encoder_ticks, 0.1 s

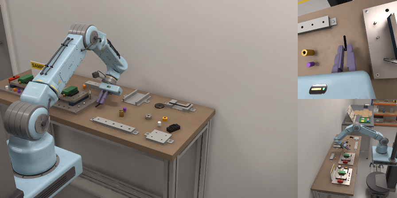R joints -7 57 -1 79 -33 115 -34, 523 66 39, -77 0 -64, 0 100 0, 8. Torso joints 530. Base. Camera -611 -850 743, 78 45 -43, 50 -87 0
1972,2699,2038,2945,1673,3358,1656,8,530,0,0,2048

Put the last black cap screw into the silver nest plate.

1970,2668,2036,2967,1688,3329,1670,6,530,0,0,2048
